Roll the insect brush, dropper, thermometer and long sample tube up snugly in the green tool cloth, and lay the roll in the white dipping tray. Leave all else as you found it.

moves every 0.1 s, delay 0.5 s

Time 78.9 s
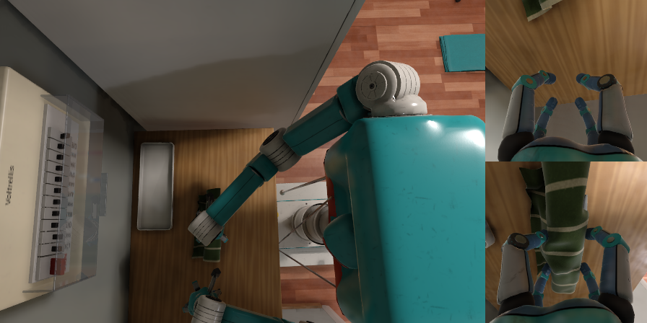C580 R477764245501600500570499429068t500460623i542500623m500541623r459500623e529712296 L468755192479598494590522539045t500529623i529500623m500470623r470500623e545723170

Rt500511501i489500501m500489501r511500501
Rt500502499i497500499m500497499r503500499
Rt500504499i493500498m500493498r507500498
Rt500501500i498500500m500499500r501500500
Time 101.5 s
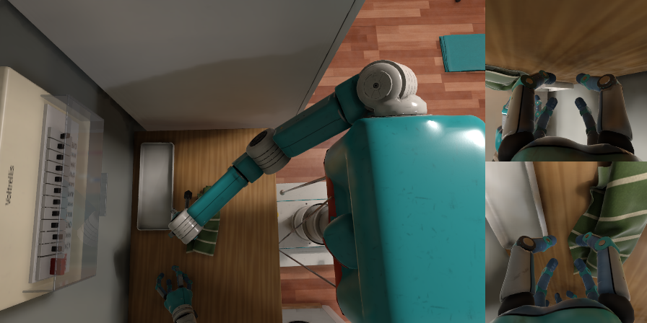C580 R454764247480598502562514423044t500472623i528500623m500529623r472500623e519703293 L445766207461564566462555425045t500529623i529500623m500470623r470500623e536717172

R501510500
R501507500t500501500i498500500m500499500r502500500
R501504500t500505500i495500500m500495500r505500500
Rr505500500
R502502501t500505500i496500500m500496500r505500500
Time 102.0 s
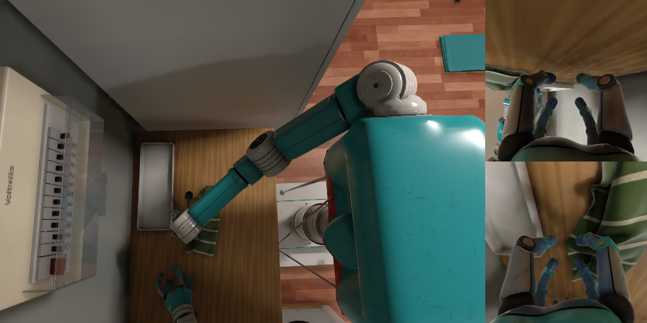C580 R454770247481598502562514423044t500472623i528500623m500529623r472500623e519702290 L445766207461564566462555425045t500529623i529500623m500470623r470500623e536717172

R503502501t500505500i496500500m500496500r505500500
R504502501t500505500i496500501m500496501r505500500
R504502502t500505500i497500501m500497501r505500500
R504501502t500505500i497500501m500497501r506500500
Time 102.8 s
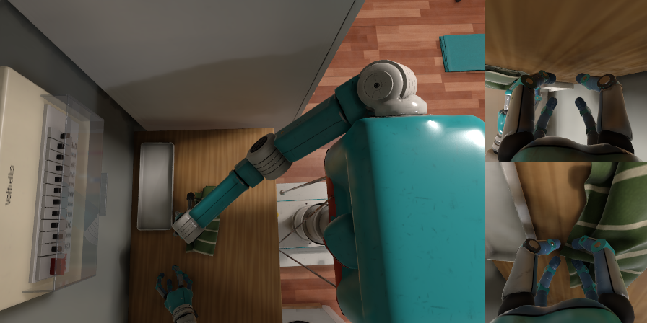C580 R454774247480598502563514423027t500480623i520500622m500521622r479500623e520702289 L445766207461564566462555425045t500529623i529500623m500470623r470500623e536717172

R503501501t500505500i496500501m500497501r506500500
R504501501t500505500i496500500m500496500r506500499
Rt500505500i496500500m500496500r507500499
R504501502t500506499i496500500m500496500r508500500
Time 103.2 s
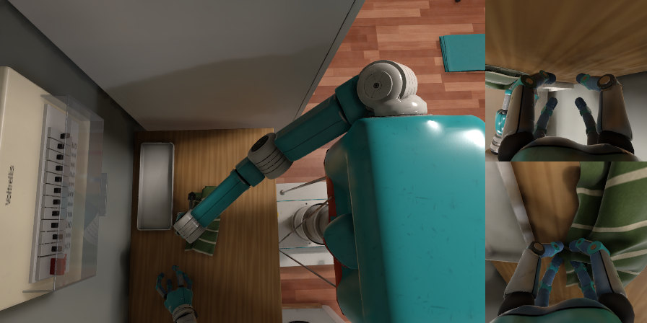C580 R455774247480598502562514423016t500486623i515500623m500515622r485500624e520703290 L445766207461564566462555425045t500529623i529500623m500470623r470500623e536717172

R504502502t500507499i495500500m500496500r509500501
Rt500508498i495500500m500499500r506500499
R503503501t500503498i492500501m500500499r503500496
Ri491500500
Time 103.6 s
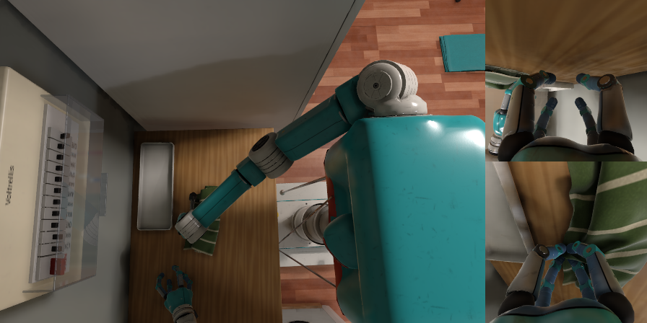C580 R456774247480598502562514423006t500491624i509500623m500511623r490500624e521704290 L445766207461564566462555425045t500529623i529500623m500470623r470500623e536717172

Rt500508496i493500497m500494497r512500495
Rt500512494i491500492m500487494r519500493
R501503500t500515492i487500488m500482491r524500490
R501500501t500515492i485500489
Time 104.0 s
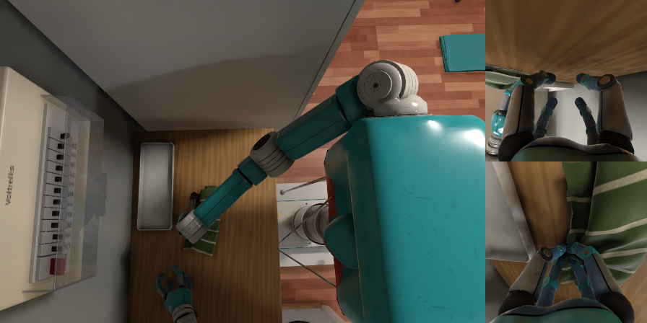C580 R457774247480598502562514423005t500492626i509500625m500510624r492500628e521705291 L445766207461564566462555425045t500529623i529500623m500470623r470500623e536717172

R503497501i485500490r523500488
R504492500
R504486500i486500491m500485492r522500488
R503481500t500511494i490500494m500489495r517500492
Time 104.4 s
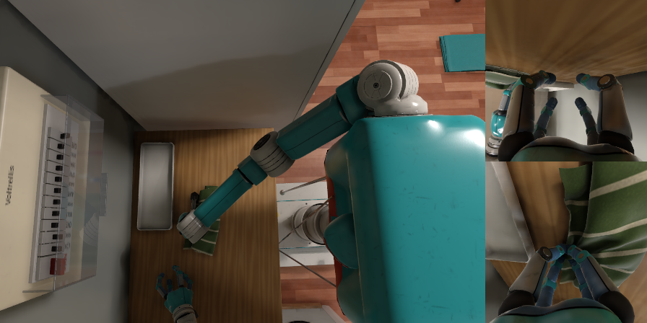C580 R457774247480598502562514423005t500492625i505500625m500511624r491500627e521705291 L445766207461564566462555425045t500529623i529500623m500470623r470500623e536717172

R503479500t500510495i493500495m500492496r514500493
R505479500
R506482499
R505487499
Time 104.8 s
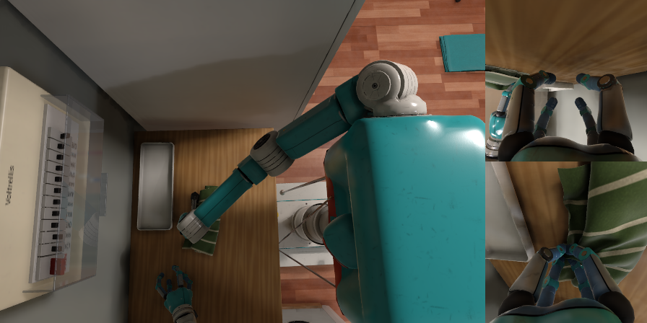C580 R458773247481598502562514423004t500493625i506500624m500510623r492500628e522706292 L445766207461564566462555425045t500529623i529500623m500470623r470500623e536717172

Ri492500496
hold
hold
hold
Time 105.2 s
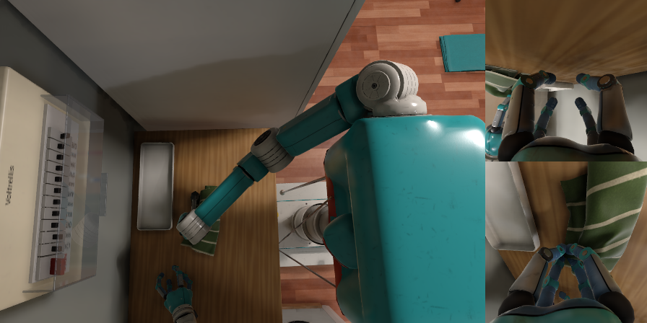C580 R459765247480598502562514423004t500493625i506500624m500510623r492500628e523707295 L445766207461564566462555425045t500529623i529500623m500470623r470500623e536717172

R501494500
R500491501
R500487502
R500484501
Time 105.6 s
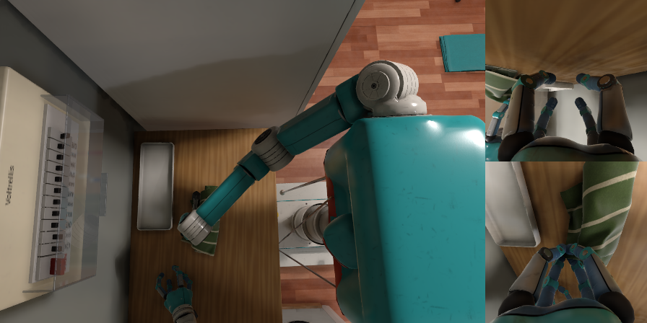C580 R460762246481598502562514423004t500493625i506500624m500510623r492500628e523708295 L445766207461564566462555425045t500529623i529500623m500470623r470500623e536717172

R500482500
R499482500
R499483501
R499483501
R499485501
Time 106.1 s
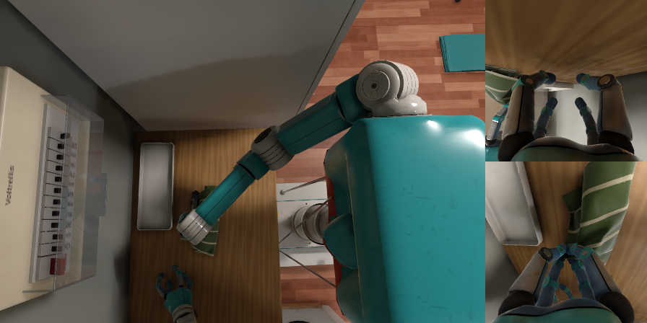C580 R460760247480598502562514423004t500493625i506500624m500510623r492500628e522707296 L445766207461564566462555425045t500529623i529500623m500470623r470500623e536717172

R499488501
R500493501
hold
hold
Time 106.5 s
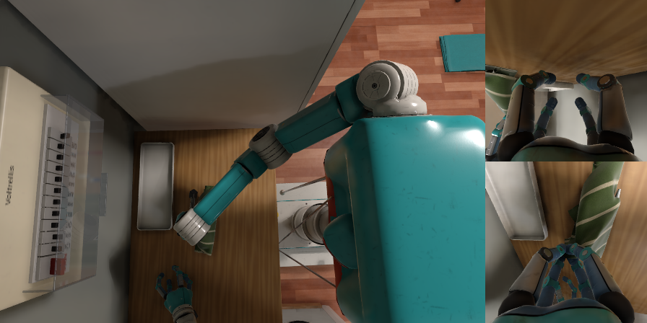C580 R459753247480598502562514423004t500493625i506500624m500510623r492500628e521706297 L445766207461564566462555425045t500529623i529500623m500470623r470500623e536717172

hold
hold
hold
hold
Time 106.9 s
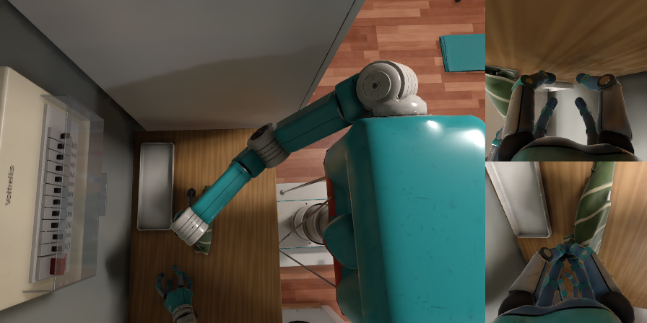C580 R459748247481598502562514423004t500493625i506500624m500510623r492500628e520705297 L445766207461564566462555425045t500529623i529500623m500470623r470500623e536717172

hold
hold
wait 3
R510497500
R520496500499499500500
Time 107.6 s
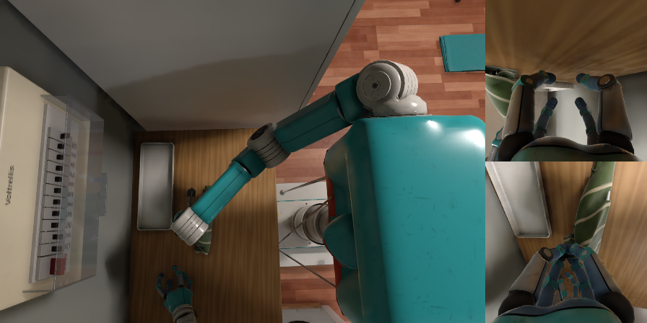C580 R459748247480598502562514423004t500493625i506500624m500510623r492500628e520705297 L445766207461564566462555425045t500529623i529500623m500470623r470500623e536717172

R530496499499498500500
R536498497499497500500e522520506
R540503496
R542508496
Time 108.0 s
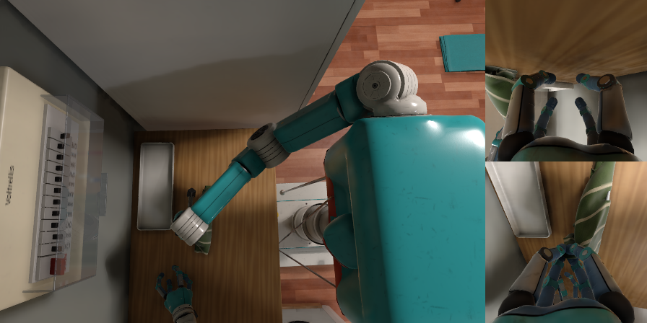C580 R459748247481598502562514423004t500493625i506500624m500510623r492500628e520705297 L445766207461564566462555425045t500529623i529500623m500470623r470500623e536717172

R541512498
R540515499
R535519499500500498500
R532522498500500496500
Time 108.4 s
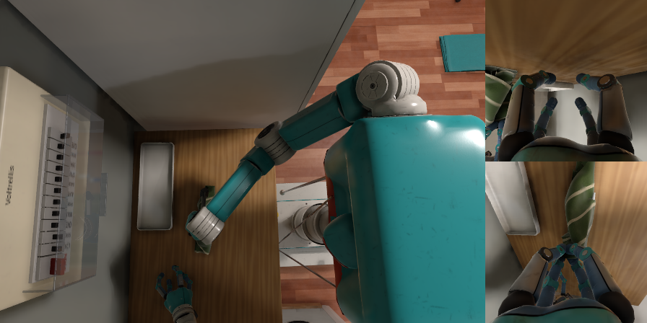C580 R470748247480598500564513425004t500493625i506500624m500510623r492500628e527712300 L445766207461564566462555425045t500529623i529500623m500470623r470500623e536717172

R529523498500500496500
R528524499500500496500
R525522500500500497500
R521519499
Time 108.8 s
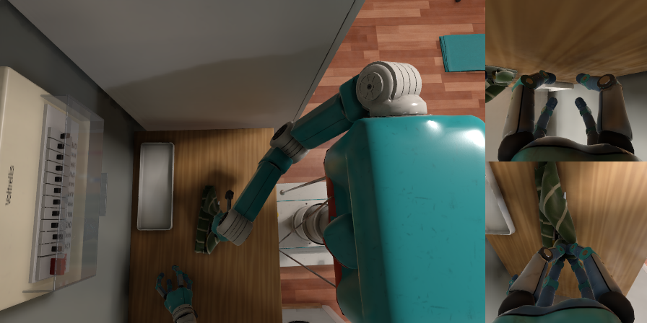C580 R488753245480598500565513425004t500493625i506500624m500510623r492500628e538720302 L445766207461564566462555425045t500529623i529500623m500470623r470500623e536717172

R519516498
R518513499e516505501
R517508499
R516504499
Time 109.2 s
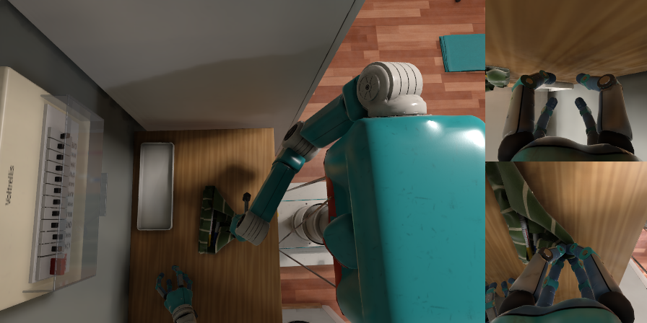C580 R501764244486599500565509425004t500493625i506500624m500510623r492500628e546725304 L445766207461564566462555425045t500529623i529500623m500470623r470500623e536717172

R513501500
R510500500
R506499500
hold
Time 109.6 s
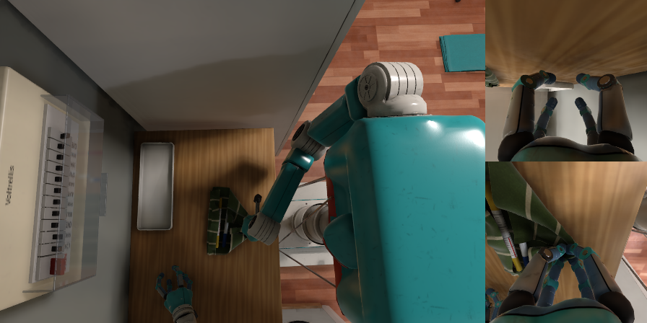C580 R509772243487599500565509425004t500493625i506500624m500510623r492500628e553727305 L445766207461564566462555425045t500529623i529500623m500470623r470500623e536717172

hold
hold
hold
Rt500507496i494500496m500494497r512500494
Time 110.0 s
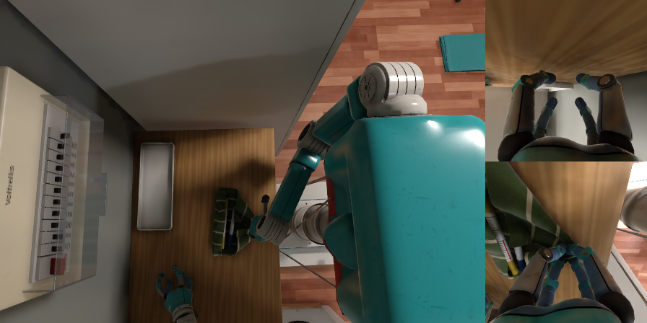C580 R514773243487599499565508425004t500493625i506500624m500510623r492500628e557728306 L445766207461564566462555425045t500529623i529500623m500470623r470500623e536717172

Rt500498498i504500499m500502499r501500497
Rt500486499i514500500m500511500r487500497
R501499500t500484500i518500500m500514500r482500497
Rt500485499i515500500m500513501r483500497
Rt500493499m500508500r490500498
Rm500503500r496500499
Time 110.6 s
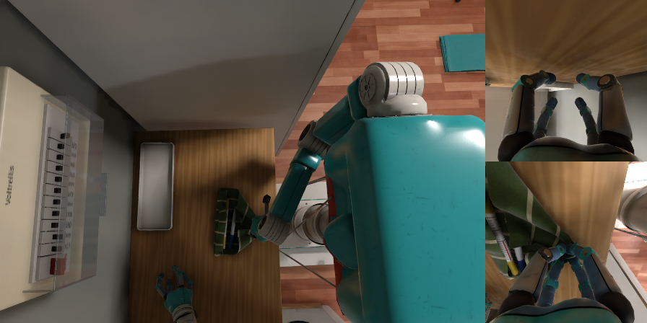C580 R515773243487599500565508425005t500492625i507500624m500510623r492500628e557728306 L445766207461564566462555425045t500529623i529500623m500470623r470500623e536717172

Rr499500500
hold
R500497500
R500493500
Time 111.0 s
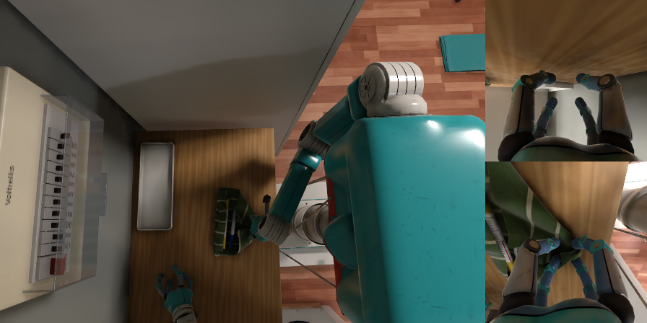C580 R515773243487599500565508425033t500476624i522500623m500523623r477500624e557728306 L445766207461564566462555425045t500529623i529500623m500470623r470500623e536717172

R500488500
R498481503
R495474507
R490473514500501500500
R485476522500504500500
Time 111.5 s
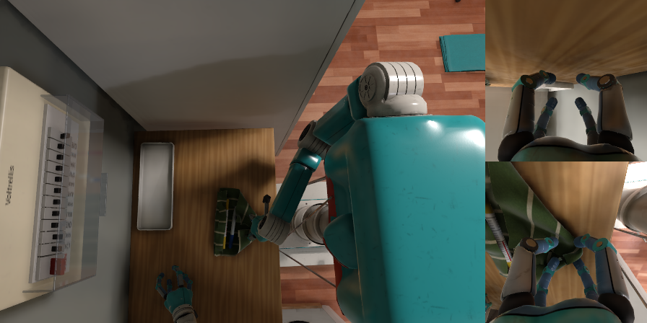C580 R515773243487599500565508425036t500475623i525500623m500524623r475500623e557728306 L445766207461564566462555425045t500529623i529500623m500470623r470500623e536717172

R483481524499506500500
R484487522499506500500
R488492515
R495496506500501500500
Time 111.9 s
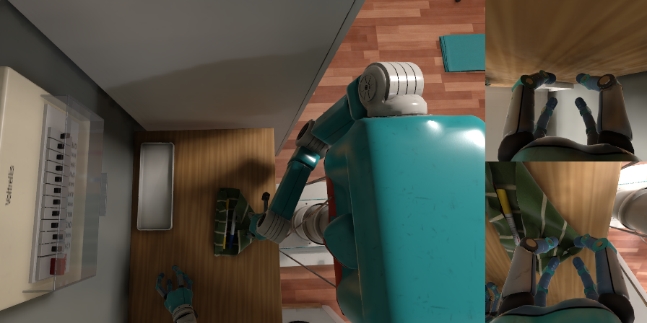C580 R513765245487599499565508425036t500475623i525500623m500524623r475500623e556728306 L445766207461564566462555425045t500529623i529500623m500470623r470500623e536717172

hold
hold
Rt500503500i499500501m500500501r501500501
Rt500514501i500500504m500500504r500500504
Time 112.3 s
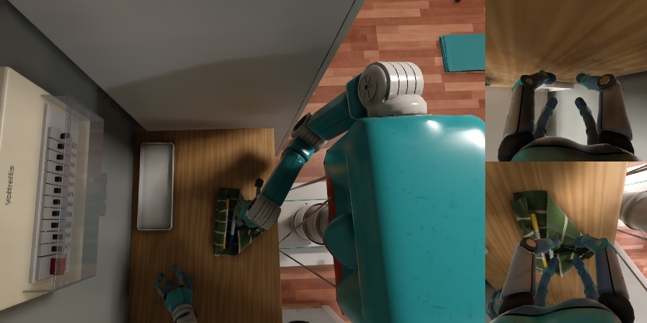C580 R506758255487599499559507420036t500475623i525500623m500524623r475500623e553727311 L445766207461564566462555425045t500529623i529500623m500470623r470500623e536717172

Rt500531497i495500506m500495506r505500505
Rt500540490i495500506m500495506r507500506
Rt500535485i493500503m500494503
Rt500521488m500495501
Rm500497500r504500500
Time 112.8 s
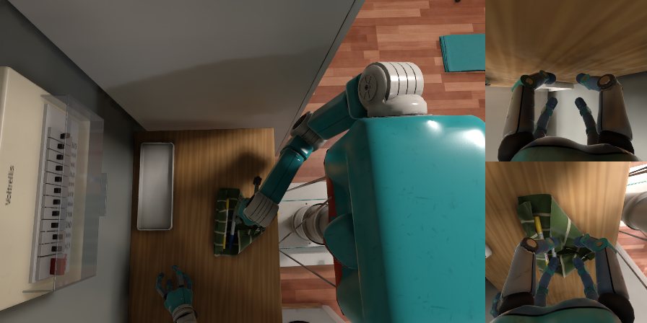C580 R506758256487599499559507420035t500477623i525500624m500525624r475500624e552727312 L445766207461564566462555425045t500529623i529500623m500470623r470500623e536717172

Rt500500501i497500499m500496499r503500499
Ri490500492m500491493r507500493
Rt500491505i496500480m500491480r504500480
Rt500485507i500500467m500495466r498500466
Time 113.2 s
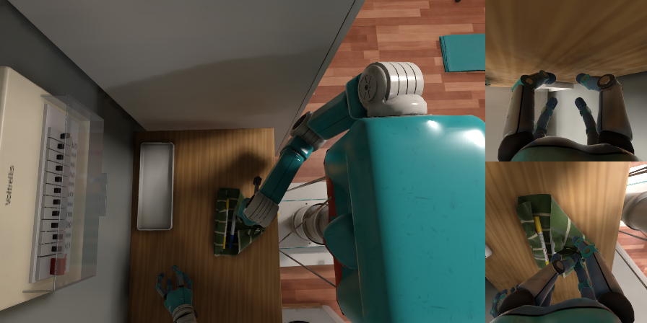C580 R506758256487599499559507420000t500517615i521500631m500522631r479500631e552727312 L445766207461564566462555425045t500529623i529500623m500470623r470500623e536717172

Ri510500469m500497467r492500471
Rt500485508m500494471r492500482
Rm500501489r495500494
Rt500497501m500503498r496500498
